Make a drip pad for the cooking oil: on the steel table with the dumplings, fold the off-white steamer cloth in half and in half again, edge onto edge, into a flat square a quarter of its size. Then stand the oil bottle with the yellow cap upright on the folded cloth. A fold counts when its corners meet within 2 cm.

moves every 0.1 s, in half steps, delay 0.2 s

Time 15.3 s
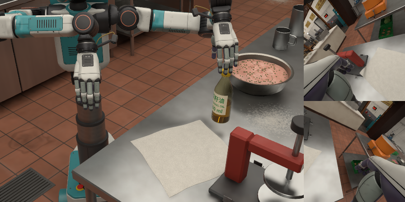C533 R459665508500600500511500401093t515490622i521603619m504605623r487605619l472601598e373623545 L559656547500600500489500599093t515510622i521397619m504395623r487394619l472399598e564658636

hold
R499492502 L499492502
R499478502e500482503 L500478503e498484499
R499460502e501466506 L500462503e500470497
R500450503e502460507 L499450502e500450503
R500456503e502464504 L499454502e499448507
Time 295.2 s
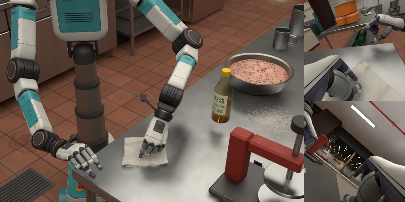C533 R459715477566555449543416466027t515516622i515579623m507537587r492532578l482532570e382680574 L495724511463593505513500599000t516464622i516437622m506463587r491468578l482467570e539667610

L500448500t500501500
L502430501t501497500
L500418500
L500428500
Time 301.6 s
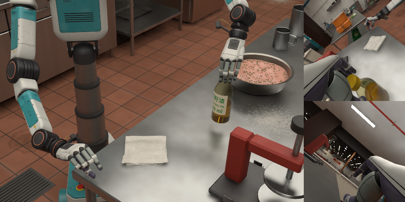C533 R459715477566555449543416466027t515516622i515579623m507537587r492532578l482532570e381680574 L571678566500600500541500591060t515490622i521414623m504415623r488415619l472413605e560600658

Li500508500m500511500r500511500l501507501
Lt500496500i500507500m500511500r500511500l501508501
Lt500497500i500507500m500511500r500511500l500510501
Lt500496500i500508500m500505500r500505500l500510501
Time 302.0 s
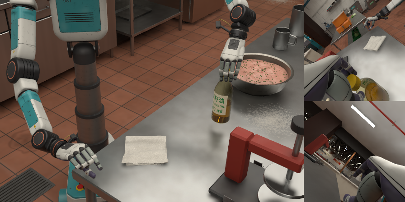C533 R459715477566555449543416466027t515516622i515579623m507537587r492532578l482532570e381680574 L571678566500600500541500591038t515479622i521423623m504428623r488428619l472421607e560600658

Lt500493500i500509500m500499500r500505500
Lt500490500i500509499l500502500
Lt500498499i500504499m500504499r500504500l500504500
Lt500495498i500506499m500506499r500503500l500506500
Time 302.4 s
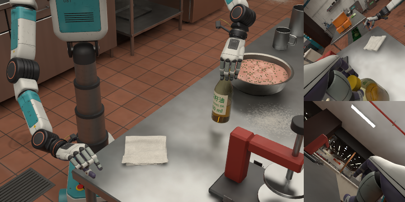C533 R459715477566555449543416466027t515516622i515579623m507537587r492532578l482532570e381680574 L571678566500600500541500591026t515475622i521433623m504435623r488437620l472433608e560600658

Lt501490495i500509498m500507498l500507500
Lt501489497i500506499m500504499
Lt501488497i499506499m500504499r500502500l500503500
hold
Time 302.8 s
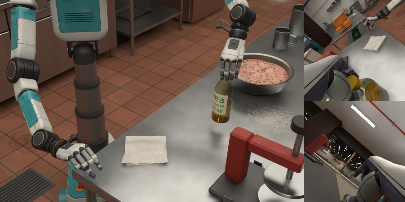C533 R459715477566555449543416466027t515516622i515579623m507537587r492532578l482532570e381680574 L571678566500600500541500591023t515474622i521436623m504437623r488441620l472438608e560600658

Li499507499
Lm501505499
hold
L500494500
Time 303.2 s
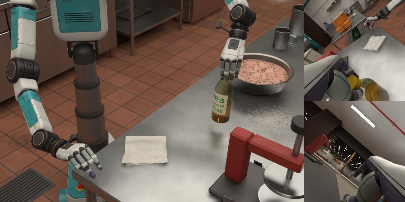C533 R459715477566555449543416466027t515516622i515579623m507537587r492532578l482532570e381680574 L571678566500600500541500591022t515474622i521436623m504437623r488443620l472441608e560600658

L500488500
L498478499
L493464496t501485496i500507499m500505498
L481454489t501484495
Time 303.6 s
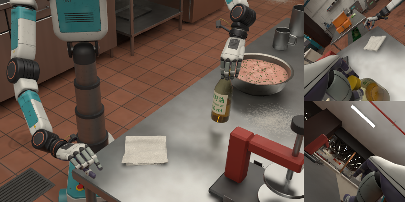C533 R459715477566555449543416466027t515516622i515579623m507537587r492532578l482532570e381680574 L571677566500600500541500591022t515474622i521437623m504437624r488443620l472441608e560600658

L467456477t501483494i500508498
L452464467t501483495m500506498
L436474457
L427484450t501484495
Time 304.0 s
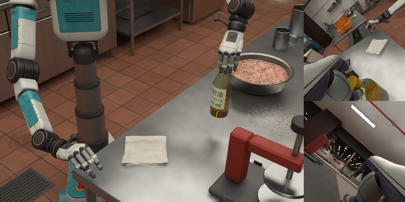C533 R459715477566555449543416466027t515516622i515579623m507537587r492532578l482532570e381680574 L567669563500600500541500591022t515474622i521436623m504437624r488443620l472441608e560598659

L423490446
L420494446
L420496446
L420496446
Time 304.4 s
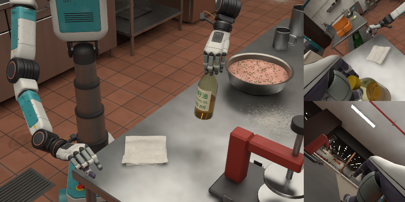C533 R459715477566555449543416466027t515516622i515579623m507537587r492532578l482532570e381680574 L552665553500600501541499591022t515473622i521436623m504436624r488443620l472441608e562601653

L418496445
L420496443
L420496443
L418496445
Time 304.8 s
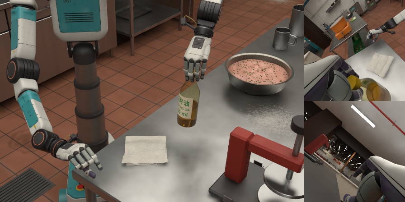C533 R459715477566555449543416466027t515516622i515579623m507537587r492532578l482532570e381680574 L534665540500600501541499591022t515473622i521436623m504436624r488443620l472441608e564618641

L420496446
L421500447498500499500t501485495m501507497
L426502451
L435506456
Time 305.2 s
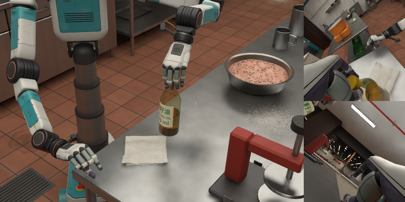C533 R459715477566555449543416466027t515516622i515579623m507537587r492532578l482532570e381680574 L516665528500600500540500591022t515473622i521436623m504436624r488443620l472441608e559636622

L444514464
L458520473
L471526481
L482526490
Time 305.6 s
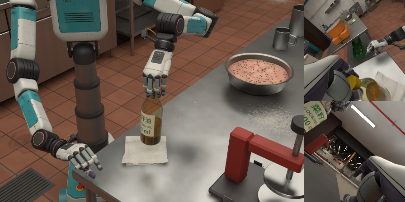C533 R459715477566555449543416466027t515516622i515579623m507537587r492532578l482532570e381680574 L502667517500600500540500592022t515473622i521436623m504437624r488443620l472441608e551644607

L491526498
L499520502
L502512501
L502506501
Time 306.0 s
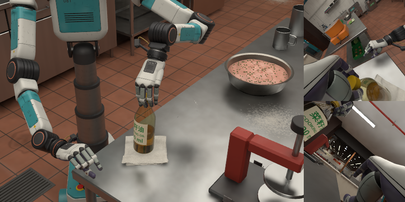C533 R459715477566555449543416466027t515516622i515579623m507537587r492532578l482532570e381680574 L497674514501600500540500591022t515473622i521436623m504437624r488443620l472441608e548648604

L499504502
hold
hold
hold
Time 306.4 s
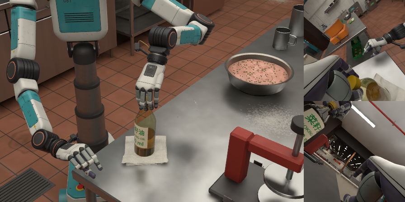C533 R459715477566555449543416466027t515516622i515579623m507537587r492532578l482532570e381680574 L498676514500600500540500591022t515473622i521436623m504437624r488443620l472441608e548649605

hold
L500498500
L500500500
Lt502485495m500508496
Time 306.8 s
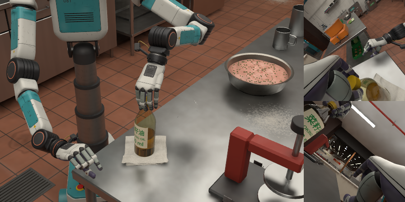C533 R459715477566555449543416466027t515516622i515579623m507537587r492532578l482532570e381680574 L497677514500600500540500591022t515473622i521436623m504437624r488443620l472441608e548649605

hold
hold
hold
hold
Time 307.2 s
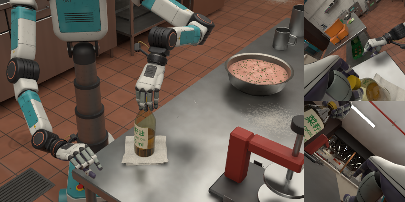C533 R459715477566555449543416466027t515516622i515579623m507537587r492532578l482532570e381680574 L497677514500600500540500591021t516473622i521437623m504437623r488443620l472441608e548649605

L500500503t500492498i500504499m500504499
Lt499500500i500499500m500500501
Lt500501500m500499500r500499500l500499500
hold
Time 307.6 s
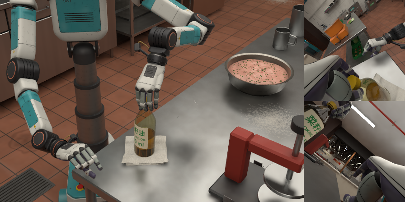C533 R459715477566555449543416466027t515516622i515579623m507537587r492532578l482532570e381680574 L497677514500600500540500591022t516473622i521436623m504437623r488443620l472441608e548649605

Lt500501500i500499500m500499499r500498500l500498500
Lr500498500l500498500
Lt500505500i500495500m500495500r500494500l500493500
Lt500507500i500491500m500490500r500493500l500488500
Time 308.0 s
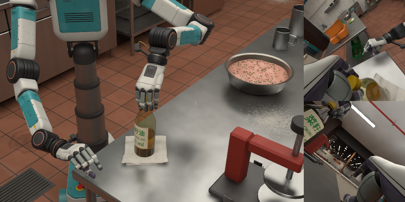C533 R459715477566555449543416466027t515516622i515579623m507537587r492532578l482532570e381680574 L498677515500600500540500591025t516475622i521435623m504435623r488442620l472440608e548649605

Lt499509500i500488500m500488500r500483500l500488500
Lt499510500i500488500m500488500r500485500l500483498
Lt499507500i499491500m500491500
Lt500503500r500491500
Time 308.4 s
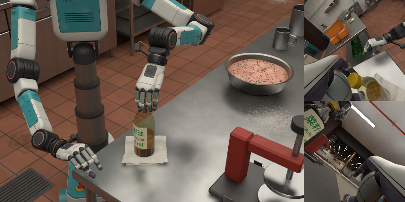C533 R459715477566555449543416466027t515516622i515579623m507537587r492532578l482532570e381680574 L498677515500600500540500591040t516482622i522426623m504426623r488433620l472429608e548649605

Ll500496499
hold
L500494500
L500486500
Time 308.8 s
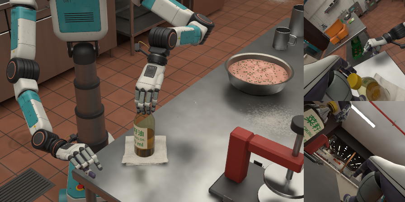C533 R459715477566555449543416466027t515516622i515579623m507537587r492532578l482532570e381680574 L498677515500600500540500591055t515488622i521418623m504417623r488418620l472417606e548649605

L499474502
L499458502
L502446501
L503444503
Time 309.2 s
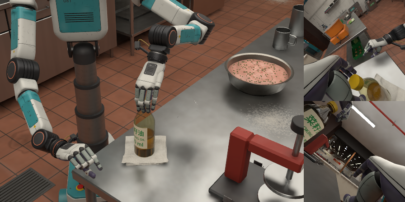C533 R459715477566555449543416466027t515516622i515579623m507537587r492532578l482532570e381680574 L497674515500600500540500591055t515487622i521417623m504417623r488417620l472416606e548648604

L514448512
L531456526
L549464538
L561470548
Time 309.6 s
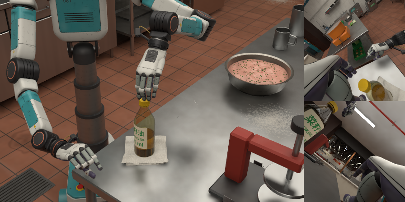C533 R459715477566555449543416466027t515516622i515579623m507537587r492532578l482532570e381680574 L499663515500600500540500591055t515487622i521417623m504417623r488417620l472416606e549644603

L566472552
L566474549
L554478542
L537486528
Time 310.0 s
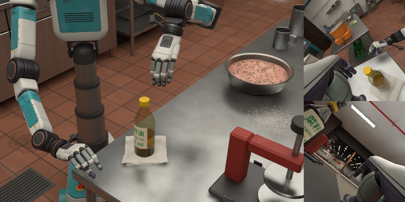C533 R459715477566555449543416466027t515516622i515579623m507537587r492532578l482532570e381680574 L512655525501600500540500591055t515487622i521417623m504417623r488417620l472416606e557637615

L521492515
hold
hold
hold
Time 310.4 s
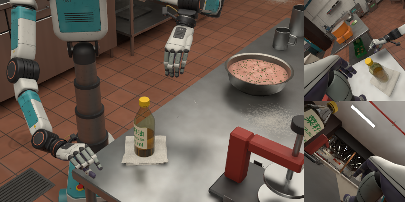C533 R459715477566555449543416466027t515516622i515579623m507537587r492532578l482532570e381680574 L520652532500600499540500591055t515488622i521417623m504417623r488417620l472416606e561631625

hold
hold
hold
hold
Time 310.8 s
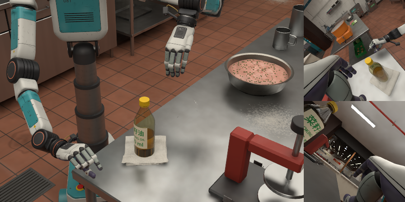C533 R459715477566555449543416466027t515516622i515579623m507537587r492532578l482532570e381680574 L521652532500600500540500591055t515488622i521417623m504417623r488417620l472416606e561631625

hold
hold
hold
hold
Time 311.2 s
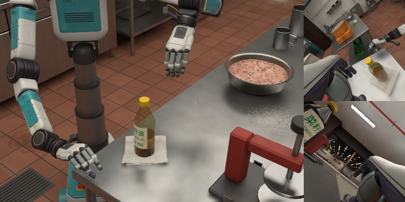C533 R459715477566555449543416466027t515516622i515579623m507537587r492532578l482532570e381680574 L521652532500600500540500591055t515487622i521417623m504417623r488417620l472416606e561631625

done
